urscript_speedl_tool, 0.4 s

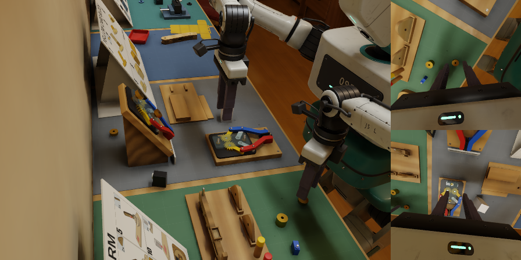R 105 566 779, 0 100 0, -22 0 97, 43. L 306 645 574, -1 100 0, 66 1 75, 44. Base. Camera 700, 3 64 77, 100 -5 0

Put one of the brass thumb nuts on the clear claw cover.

speedl(in_tool([0.098, 0.116, -0.120, 0.02, 0.00, 0.10]), a=5) # right
rq_move(176) # right
speedl(in_tool([0.000, 0.000, 0.000, 0.00, 0.00, 0.00]), a=5) # left
rq_move(168) # left
set_base([0.000, 0.000, 0.000])
